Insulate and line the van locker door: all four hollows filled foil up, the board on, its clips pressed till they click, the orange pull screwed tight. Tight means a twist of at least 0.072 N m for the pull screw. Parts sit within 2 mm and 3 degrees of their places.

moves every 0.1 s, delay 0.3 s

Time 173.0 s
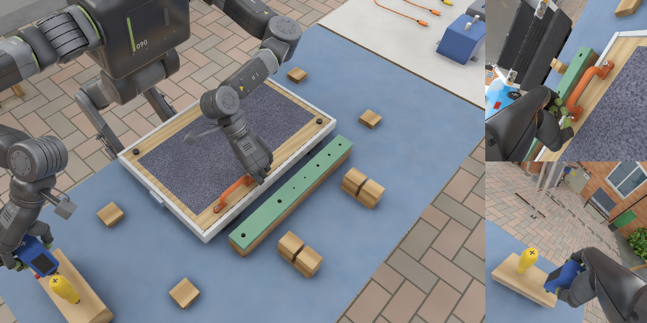C553 R398682331500600501430501428036t515522624i521572625m504573625r488566621l473588610e345636387 L509709399524596513451500587000t517466607i519445608m507456566r490458559l478459554e526665479

Lt500502500m500500506r500500503l501501504
Lt500499499i500499500m500500506
Lr500500502l500500502
R500492502
R500481502 L501497502r500500502l500500501
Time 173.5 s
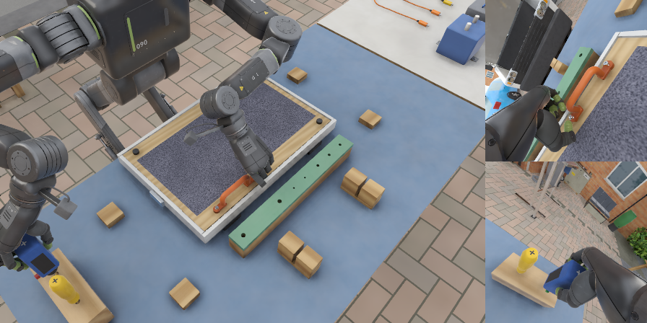C553 R398682331500600501430501428036t515522624i521572625m504573625r488566621l473588610e345636387 L509709399524596513451500587010t517471607i518435607m507457573r490459563l479461558e526665479

R500470501 L501493502r500501501e501493499
R501463501 L501489502r500501501
R501460501 L501483502
R500461501 L501475501
R505464504500497500500e506485500 L505471507499501501500
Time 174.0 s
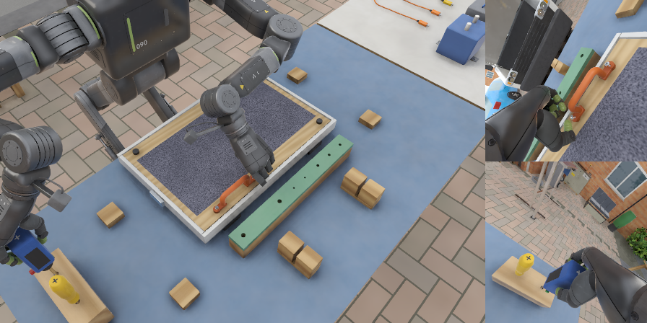C553 R398669331500600501431501428036t515522624i521572625m504573625r488566621l473588610e346633387 L509706399524596513451500587010t517471606i518436607m507456574r490459566l478461560e526663479

R516470508500493500500e508482500 L511472517
R531477514500487500500 L520476531499501503500
R547486518500480500500 L528483544498501504500
R555493521499475500500 L534489552497501505500e533500555
R558493523499474500500 L536491554497502505500e530499562
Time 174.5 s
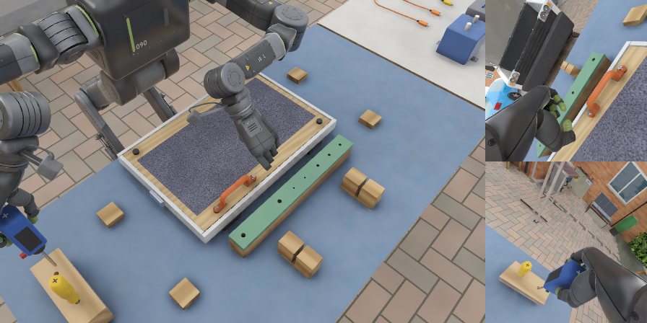C553 R408655335500600501442501419036t515522624i521572625m504573625r488566621l473588610e351625386 L516693408521597511452501588010t517471606i518436607m507456574r490460566l478461560e533657486

R558493525500474500500 L536490554498502505500
R558492528500473499500 L538488554498502505500
R557495530500473499500e526485497 L538486554498501505500
R557498530500474499500e527485498 L535487554498501506500
R556500531500473499500 L535489553498502506500
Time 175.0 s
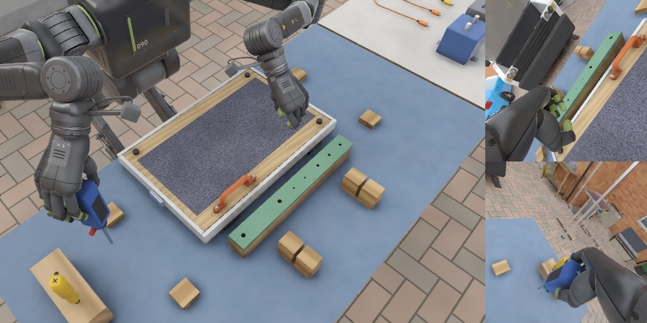C553 R436652346499600500482500402036t515522624i522572625m504573625r488566621l473588610e363617383 L534688433514599505455501589010t517471606i518436607m507456574r490460566l478461560e548658520

R554499533500473499500 L538491552498502505500
R553499535500474499500 L537492549498501505500
R552500534500475499500t504534488m501486496 L531492543498501504500
R546503530500477499500e531495500 L522493535498501503500
R536507523500482499500e523497500 L515495525499501502500
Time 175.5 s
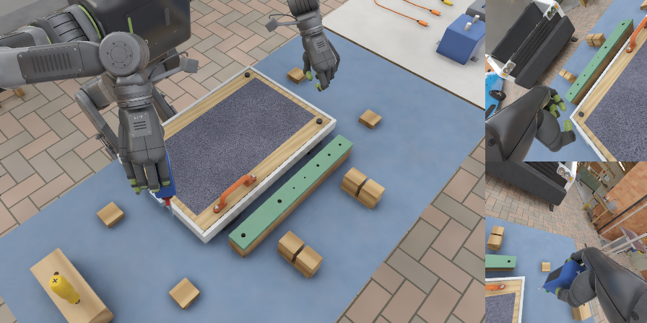C553 R466653363499600500532500405036t515522624i522572625m504573625r488566621l473588610e379611382 L553683461504600501457501590010t517471606i518436607m507456574r490460566l478461560e546655556

R523511514500488499500 L508497515
R510515506500494499500 L502497506500500501500
R503518502500497499500
R500517500
R499512500
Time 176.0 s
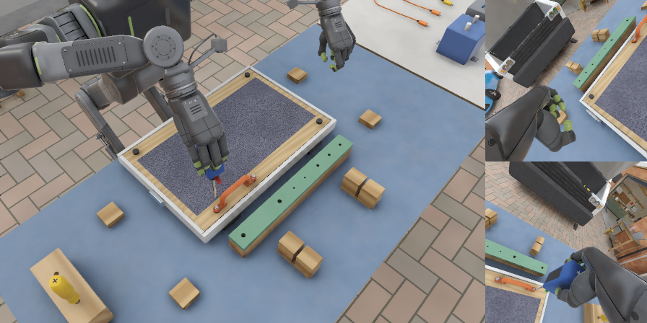C553 R484659374499600500558500418036t516522624i522572625m504573626r488566621l473588610e390610381 L561681473500600499458501591010t517471606i518436607m507456574r490460566l478461560e542653568

hold
hold
hold
R499498500
hold
